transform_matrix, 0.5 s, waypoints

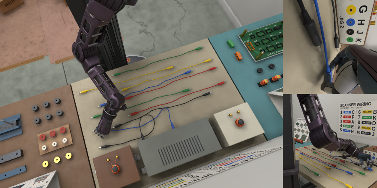R 14 -535 7, -66 -21 -72, 30 -95 0, 2, tips 15 27 90, 15 48 92, 6 37 57, -8 35 50, -18 34 45. Base. Camera 299 -653 965, -12 34 -93, 98 21 -5
matrix: 0.687 0.303 -0.661 0.014 0.217 -0.953 -0.212 -0.535 -0.694 0.002 -0.720 0.007; gripper: 0.002; thumb: 0.015 0.027 0.090; index: 0.015 0.048 0.092; middle: 0.006 0.037 0.057; ring: -0.008 0.035 0.050; little: -0.018 0.034 0.045
base: 0.000 0.000 0.000

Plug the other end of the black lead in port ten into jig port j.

matrix: 0.687 0.303 -0.660 0.013 0.217 -0.953 -0.212 -0.535 -0.693 0.002 -0.721 0.005; gripper: 0.000; thumb: 0.014 0.028 0.090; index: 0.015 0.047 0.091; little: -0.017 0.034 0.045
